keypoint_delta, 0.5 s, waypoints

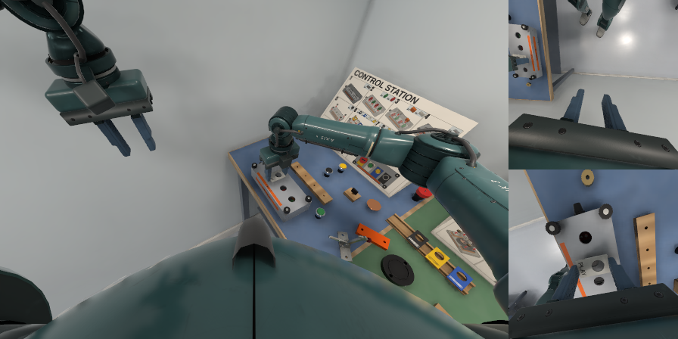R 75 491 393, 0 100 0, 90 0 44, 54. L -216 236 256, 0 100 0, -94 0 -34, 33. Base. Head 0 50. Camera 1430, 0 77 64, 100 0 0

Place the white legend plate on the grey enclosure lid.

R498504499509500504491500496 L500500500 B500500500 E499500
